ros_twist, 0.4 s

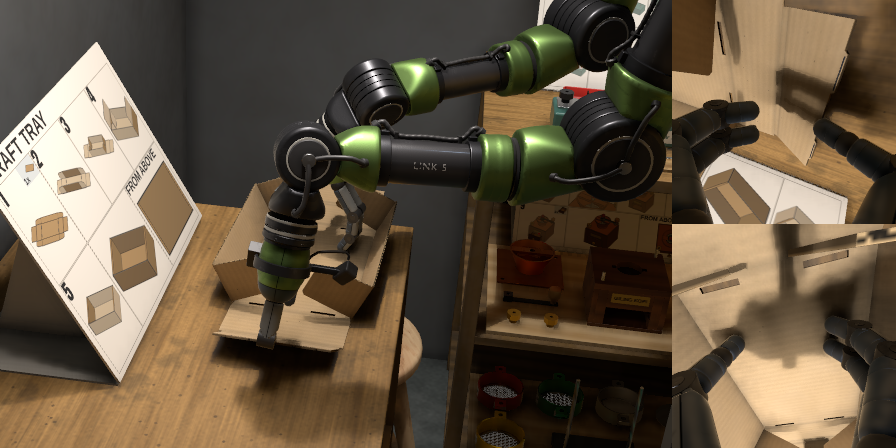R 534 6 840, 1 7 -100, -98 20 1, 73, tips 0 -46 146, 12 44 146, -12 44 146. L 554 280 869, 12 -35 -93, 7 94 -34, 44, tips 0 33 130, 12 -28 131, -12 -28 131. Camera 405 1418 1642, 6 -87 -48, -99 -10 6

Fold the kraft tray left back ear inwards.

right_twist: {linear: {x: 0.000, y: -0.003, z: 0.000}, angular: {x: 0.00, y: 0.00, z: 0.00}}
right_gripper: {position: 0.072}
right_thumb: {thumb_x: 0.000, thumb_y: 0.000, thumb_z: 0.000}
right_index: {index_x: 0.000, index_y: 0.000, index_z: 0.000}
right_middle: {middle_x: 0.000, middle_y: 0.000, middle_z: 0.000}
left_twist: {linear: {x: -0.002, y: -0.043, z: 0.031}, angular: {x: 0.00, y: 0.00, z: 0.00}}
left_gripper: {position: 0.030}
left_thumb: {thumb_x: 0.000, thumb_y: -0.006, thumb_z: -0.002}
left_index: {index_x: 0.000, index_y: 0.000, index_z: 0.000}
left_middle: {middle_x: 0.000, middle_y: 0.000, middle_z: 0.000}
